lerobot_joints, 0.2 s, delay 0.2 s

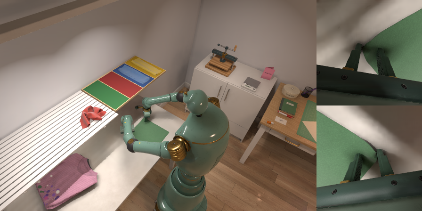R joints 72 18 -82 61 97 -90 23, 569 -124 793, 1 6 -100, 73 -68 -3, 32. L joints 71 17 -80 61 95 -92 29, 566 116 793, 1 -4 -100, -68 -73 2, 32. Torso joints 320. Base. Camera -210 962 2302, 37 -61 -70, -81 -58 8
{"right_j1.pos": 72.2, "right_j2.pos": 17.8, "right_j3.pos": -82.3, "right_j4.pos": 61.0, "right_j5.pos": 97.1, "right_j6.pos": -89.7, "right_j7.pos": 22.8, "right_grip.pos": 29, "left_j1.pos": 71.2, "left_j2.pos": 16.6, "left_j3.pos": -80.5, "left_j4.pos": 61.4, "left_j5.pos": 95.4, "left_j6.pos": -92.1, "left_j7.pos": 29.1, "left_grip.pos": 29, "t1.pos": 319.6, "forward.pos": 0.0, "left.pos": 0.0, "turn_left.pos": 0.0}

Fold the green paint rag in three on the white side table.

{"right_j1.pos": 72.0, "right_j2.pos": 17.9, "right_j3.pos": -82.6, "right_j4.pos": 62.3, "right_j5.pos": 96.7, "right_j6.pos": -89.6, "right_j7.pos": 24.1, "right_grip.pos": 18, "left_j1.pos": 70.8, "left_j2.pos": 16.3, "left_j3.pos": -80.9, "left_j4.pos": 62.0, "left_j5.pos": 94.9, "left_j6.pos": -91.8, "left_j7.pos": 30.1, "left_grip.pos": 18, "t1.pos": 319.1, "forward.pos": 0.1, "left.pos": 0.0, "turn_left.pos": 0.0}
